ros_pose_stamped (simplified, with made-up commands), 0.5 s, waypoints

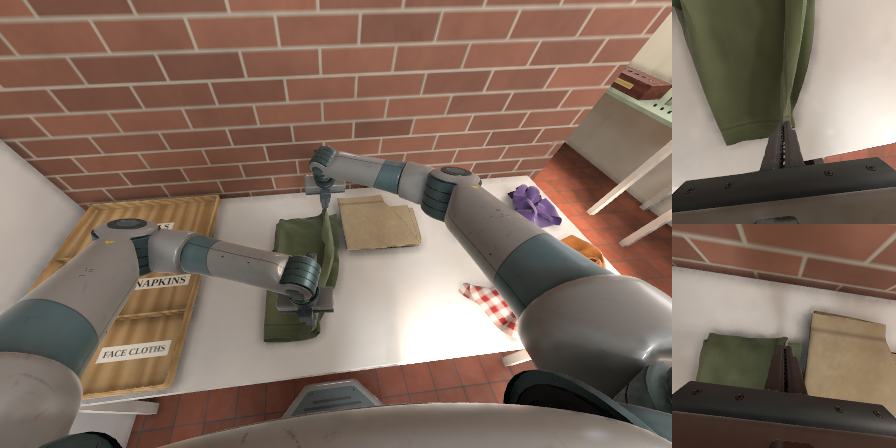R 773 -40 902, 29 0 -96, -1 -100 -1, 2. L 361 35 868, 0 0 -100, -9 -100 0, 3. Base. Head -7 51. Camera 133 -8 1568, 63 -7 -78, -11 -99 0
right_pose: {position: {x: 0.7727, y: -0.0398, z: 0.9021}, orientation: {x: -0.989, y: 0.003, z: -0.148, w: 0.003}}
right_gripper: {position: 0.0022}
left_pose: {position: {x: 0.3612, y: 0.0353, z: 0.8681}, orientation: {x: 0.999, y: -0.043, z: -0.001, w: 0.002}}
left_gripper: {position: 0.0032}
base: {forward: 0.0000, left: 0.0000, turn_left: 0.000}
head: {pan: -0.114, tilt: 0.884}

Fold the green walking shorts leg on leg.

right_pose: {position: {x: 0.7692, y: 0.0190, z: 0.9702}, orientation: {x: -0.984, y: 0.003, z: -0.176, w: 0.004}}
right_gripper: {position: 0.0009}
left_pose: {position: {x: 0.3608, y: 0.0721, z: 0.9066}, orientation: {x: 0.999, y: -0.043, z: -0.002, w: 0.001}}
left_gripper: {position: 0.0031}
base: {forward: 0.0000, left: -0.0002, turn_left: 0.000}
